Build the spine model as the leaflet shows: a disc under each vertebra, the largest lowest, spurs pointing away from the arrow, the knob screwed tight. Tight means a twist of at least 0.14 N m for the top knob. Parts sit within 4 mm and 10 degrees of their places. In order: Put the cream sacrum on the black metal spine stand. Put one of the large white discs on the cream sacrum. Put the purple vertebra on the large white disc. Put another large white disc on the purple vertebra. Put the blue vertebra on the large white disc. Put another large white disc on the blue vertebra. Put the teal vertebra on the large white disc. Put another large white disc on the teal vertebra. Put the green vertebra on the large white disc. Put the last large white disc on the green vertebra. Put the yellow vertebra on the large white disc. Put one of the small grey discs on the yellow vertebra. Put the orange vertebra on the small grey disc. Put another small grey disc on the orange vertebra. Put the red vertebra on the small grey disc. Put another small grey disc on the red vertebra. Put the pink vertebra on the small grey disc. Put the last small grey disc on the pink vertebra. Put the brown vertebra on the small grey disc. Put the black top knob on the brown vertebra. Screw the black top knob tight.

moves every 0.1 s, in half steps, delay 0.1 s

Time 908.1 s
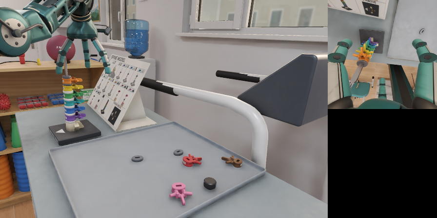C518 R441524436501600500522500402148t500417653i572542653m428542653e423498364

R592508456500504500500t500509500i491495500m509495500
R592510454500506500500t500506500i491495500m509495500
R590510455500506500500t500505500i490494500m509495500
R589510458500506500500t500505500i491495500m509495500
R589512458500506500500t500506500i490495500m509495500
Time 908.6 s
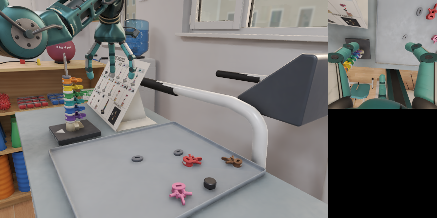C518 R466526425500600501517501402116t500432653i557533653m443533653e435498358

R588512456500506500500t500507500i490494500m509495500
R588512456500506500500t500508500i490494500m509495500
R588510456499508498500t500508500i490494500m510494500
R588508456499508498500t500508500i490494500m510494500
R588510456500506500500t500508500i490494500m510494500
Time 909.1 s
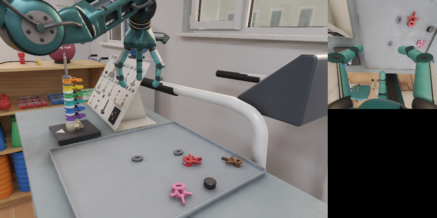C518 R489529413500600501512501401088t500442653i543525653m456525653e446495353

R589510458500506500500t500508500i489494500m511494500
R591510457499506498500t500511500i489494500m511494500
R589510458499506498500t500512500i495497500m505497500
R581510461t500512500i496497500m506497500
R568510466500504500500t500512500
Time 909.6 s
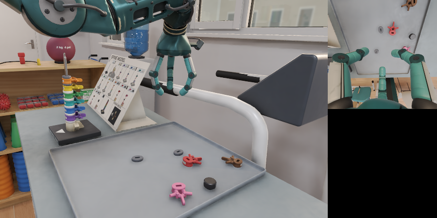C518 R512532402500600500506500400056t500457653i528516653m471517653e459486348

R548506475t500503499i493496498m507496498
R529502487501504497500t500511496i483490493m517490493
R513500495t500501500i499499500m501499500
Rt500509499i494497498m506496498
Rt500499502i509505503m491505503
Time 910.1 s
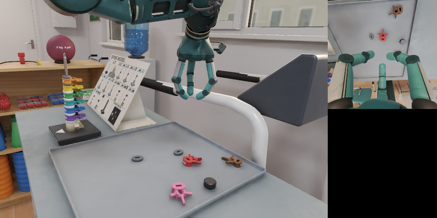C518 R524533396500600501503501400029t500471651i517510649m483510649e467478346

hold
R500502500i507504502
R500508500
R500518500e501514502
R498530501e501530502
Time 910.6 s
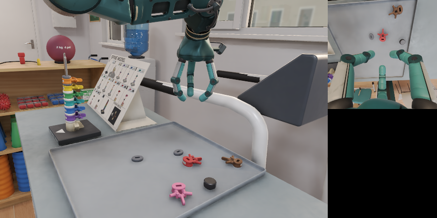C518 R524534396501600501503501400042t500470652i525515652m475515652e467478346

R500540500e500538500
R500548500e502538499
R500542500e502536499
R500538500e503536501
R500534500e503536501
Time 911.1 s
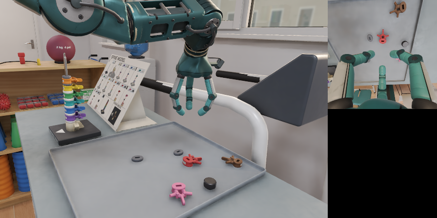C518 R524544396500600500503500400043t500470652i526515652m474515652e466487346

R500536500e503536501
R500534500e500536500
R500534500e500536500
R500536500e500536500
R500536500e503536501
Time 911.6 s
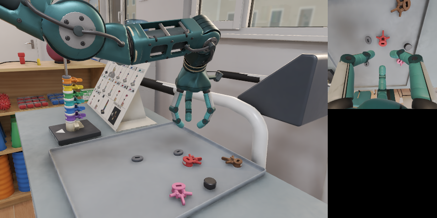C518 R524553396501600501503501400043t500470652i526515652m474515652e466497346

R500536500e503538501
R500538500e500540500
R500540500e500540500
R500540500e500538500
R500536500e500538500
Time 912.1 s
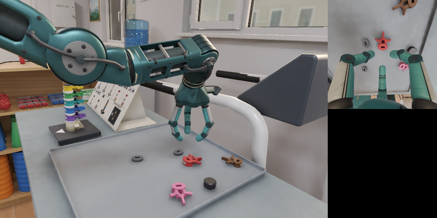C518 R524564396501600501503500400043t500470652i526515652m474515652e467507346

R497536499e500538500
R499534498e500534500
R500532500e503532501
R501524502e503534501
Re503526501
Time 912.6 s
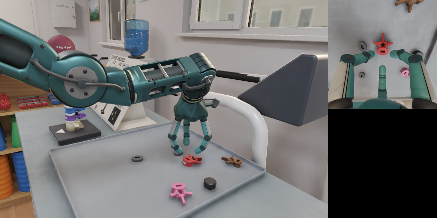C518 R524573396501600500503500400043t500470652i526515652m474515652e466516346

R500502500
hold
hold
hold
hold
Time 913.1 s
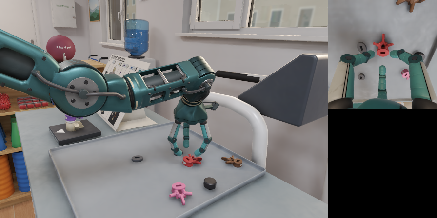C518 R524574396501600501503501400043t500470652i526515652m474515652e466520346

hold
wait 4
R500504500
R500508500
R502510499
R502510499498502501500
